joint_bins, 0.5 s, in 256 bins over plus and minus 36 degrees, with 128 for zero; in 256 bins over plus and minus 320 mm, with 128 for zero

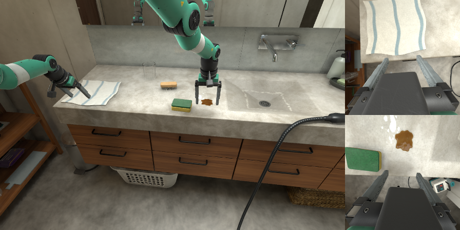R joints 30 39 20 0 -54 -28, 368 -409 968, 8 -4 -100, -4 -100 4, 80. L joints 0 -9 90 0 -52 0, 330 200 984, 48 0 -88, 0 -100 0, 80. Torso joints 577. Base. Camera -394 -371 1482, 77 13 -62, 14 -99 -2

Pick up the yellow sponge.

103 66 227 130 136 171 255 128 128 128 128 128 128 255 128 128 128 128
